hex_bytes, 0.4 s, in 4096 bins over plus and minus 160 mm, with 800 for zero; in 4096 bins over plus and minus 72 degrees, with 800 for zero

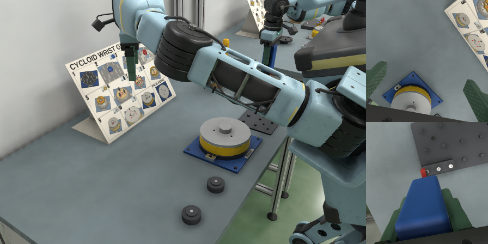R 335 497 1225, 0 100 1, -55 1 -83, 42. L -145 387 890, 0 100 0, -7 0 100, 110. Base. Camera 688, 0 54 84, 100 0 0

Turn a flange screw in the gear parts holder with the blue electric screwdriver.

7FB7F57D8800800800B5E800800800800800800011800800800
